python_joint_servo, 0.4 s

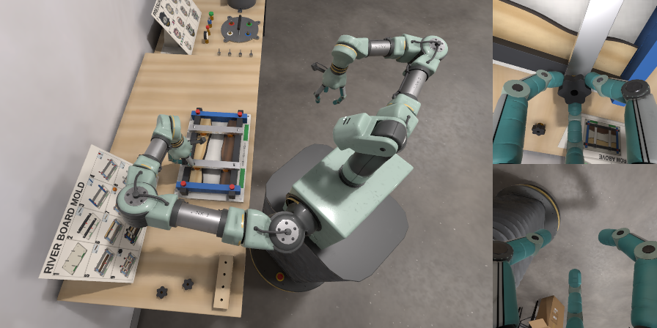R joints 119 76 -108 132 -116 113 -56, 334 -354 170, 0 0 -100, -29 -96 0, 64, tips 0 -40 147, 35 20 147, -35 20 146. L joints 104 44 -112 97 -108 91 -153, 517 258 100, 0 -1 -100, -100 -6 0, 30, tips 0 22 146, 20 -12 147, -20 -12 146. Torso joints 377. Base. Camera 6 358 1002, 34 -27 -90, -65 -76 -1
right.servo_j([2.073, 1.331, -1.891, 2.300, -2.020, 1.972, -0.972])
right.gripper.move(0.064)
right.move_thumb(0.000, -0.040, 0.147)
right.move_index(0.035, 0.020, 0.147)
right.move_middle(-0.035, 0.020, 0.146)
left.servo_j([1.810, 0.773, -1.952, 1.701, -1.887, 1.582, -2.668])
left.gripper.move(0.030)
left.move_thumb(0.000, 0.022, 0.146)
left.move_index(0.020, -0.012, 0.147)
left.move_middle(-0.020, -0.012, 0.146)
torso.move(0.377)
base.move(0.000, 0.000, 0.000)

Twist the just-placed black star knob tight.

right.move_thumb(0.000, -0.041, 0.146)
right.move_middle(-0.035, 0.020, 0.147)
left.servo_j([1.810, 0.770, -1.954, 1.694, -1.882, 1.583, -2.692])
left.gripper.move(0.035)
left.move_thumb(0.000, 0.025, 0.146)
left.move_index(0.023, -0.013, 0.147)
left.move_middle(-0.023, -0.013, 0.147)
